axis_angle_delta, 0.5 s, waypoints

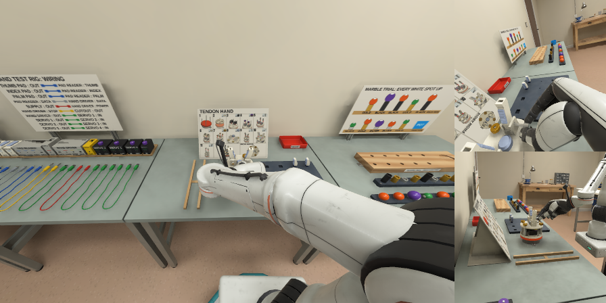R 540 67 122, 77 -1 -64, -2 -100 0, 0, tips 22 50 176, 23 80 178, 9 64 89, -14 61 79, -31 60 72. Base. Camera 26 158 620, 78 1 -62, 1 -100 0

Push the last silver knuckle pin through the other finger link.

position: 0.4 -0.2 0.2; gripper: 0.0; thumb: 0.1 0.9 -0.2; index: 0.1 -0.8 -0.3; middle: 0.0 0.0 0.0; ring: 0.0 0.0 0.0; little: 0.1 0.0 0.0
base: 0.0 0.0 0.0
